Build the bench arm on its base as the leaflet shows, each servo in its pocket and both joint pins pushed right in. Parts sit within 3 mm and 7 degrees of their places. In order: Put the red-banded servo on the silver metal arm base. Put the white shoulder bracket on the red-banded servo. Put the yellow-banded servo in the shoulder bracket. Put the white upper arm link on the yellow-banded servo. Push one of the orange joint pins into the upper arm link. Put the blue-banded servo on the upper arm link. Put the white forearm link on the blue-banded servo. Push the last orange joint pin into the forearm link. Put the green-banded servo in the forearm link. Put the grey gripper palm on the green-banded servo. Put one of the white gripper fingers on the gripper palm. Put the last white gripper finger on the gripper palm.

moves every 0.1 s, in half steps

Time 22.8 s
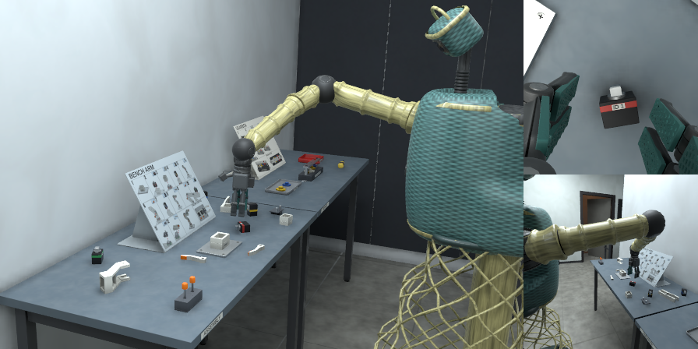C514 R481668773496600500506500600069e563562849

R494504500501470481500
R494504500502468479500
R494504500502470479500
R494504500504470480497
R494504500505472483500
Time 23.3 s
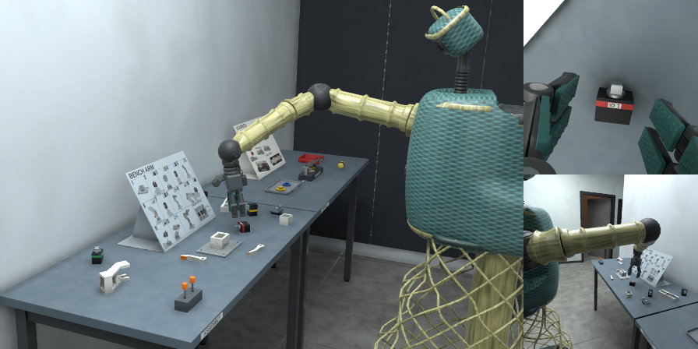C514 R479669773515599503477501597069e558569842

R493506501506476485500
R491506501505484489500
R491506501502490494500
hold
hold
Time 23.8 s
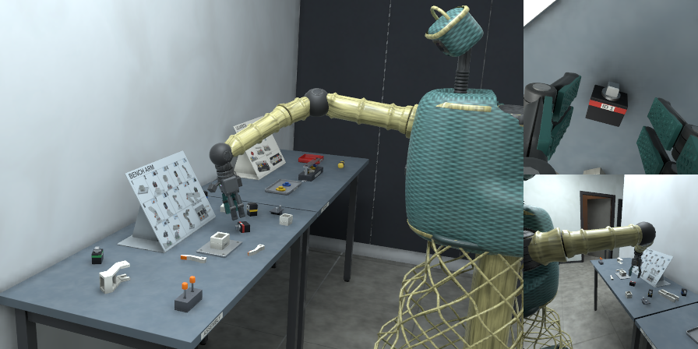C514 R477671773523597508464501593066e555573836

hold
R500510500
R502522501
R504538502502500501500
R506548502
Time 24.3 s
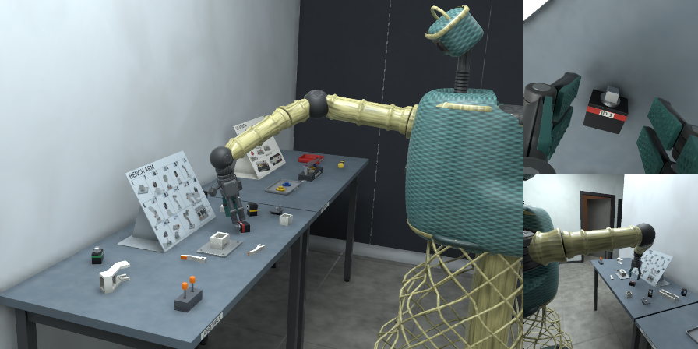C514 R478676773523597509464500593066e555575836

R506546502
R504538502500500500490
R504524502
R503510499
R501502498
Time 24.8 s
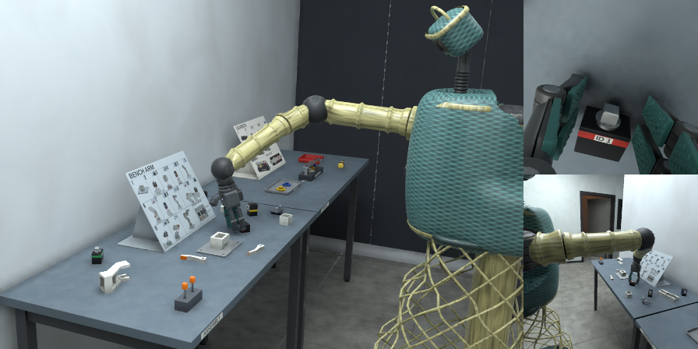C514 R479684774523597509464500593056e554580835

R500500500500500500460
R500500500500500500460
R500500500500500500460
R500500500500500500490
R500500500500500500490
R500500500500500500490
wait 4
R501488498
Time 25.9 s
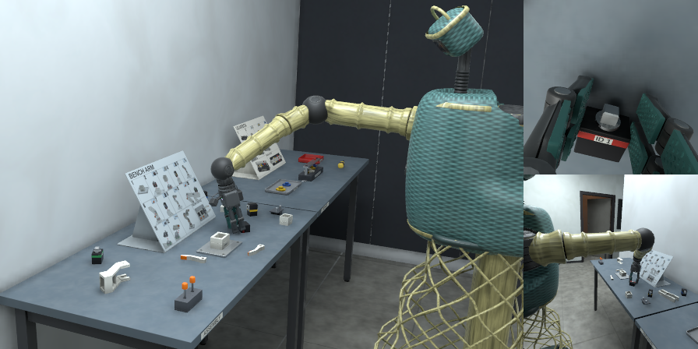C514 R478684774523597509464500593045e554580835

R501474498499500502500
R500456494497504507500
R499446487495508513500
R495450476493510523500
R492462466490514528500
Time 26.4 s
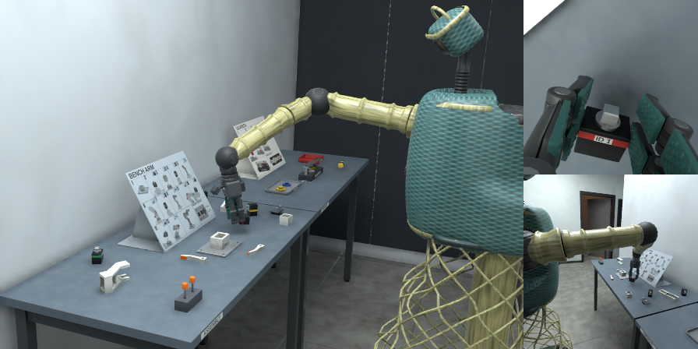C514 R478674771512599505469499595045e557571840

R493472465490516530500
R495474465491514533500
R495476465491514533500
R494476467492516534500
R493480469493516532500
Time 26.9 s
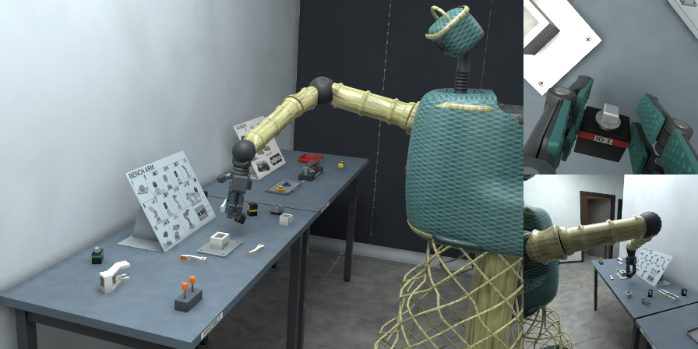C514 R476667761482598498483499599045e561561844

R493482469495516533500
R493482469497514533500
R495482470497514533500
R495482470497516533500
R495486470499516534500
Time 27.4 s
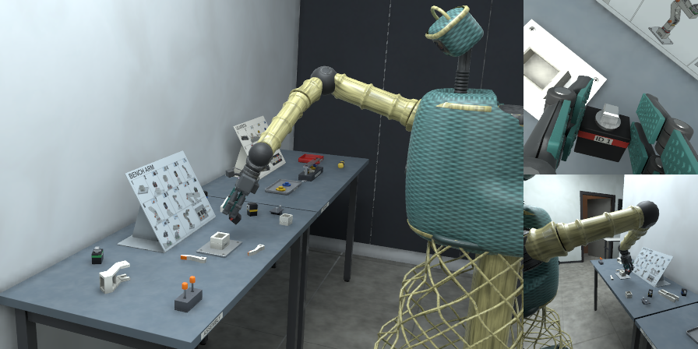C514 R474662753453588499498500600045e562550839

R493486469501514533500
R494488467501514533500
R494488467501516533500
R494488467503516534500
R493490465505516535500
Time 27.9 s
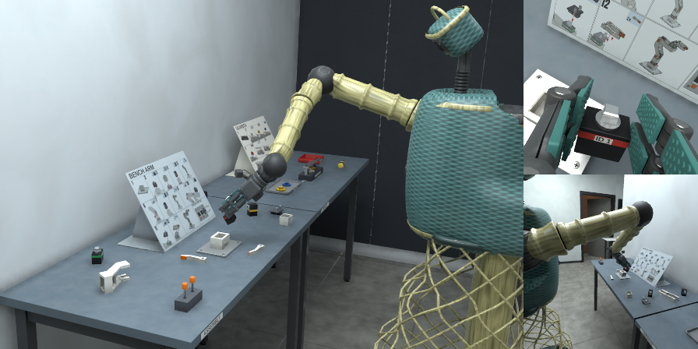C514 R472658744428569509512500599045e558551830

R493492465505516535500
R493492465505516535500
R494494463508516534500
R494496458510516532500
R492500456510516532500
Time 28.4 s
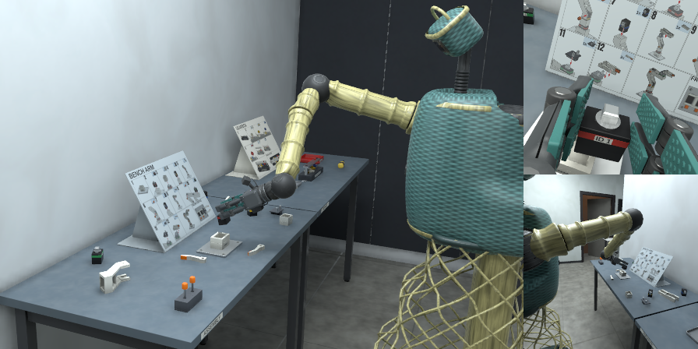C514 R470656734413543524526500596045e552558811

R495516465509516530500
R497530477508514527500
R498534488506508516500
R500530494504502506500
R503516499
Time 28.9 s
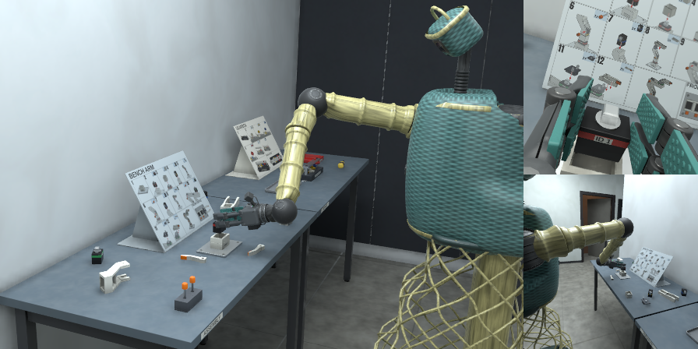C514 R469663728409525534535500594045e548569796

R502504501
hold
hold
R500504500
R502510501500502500500
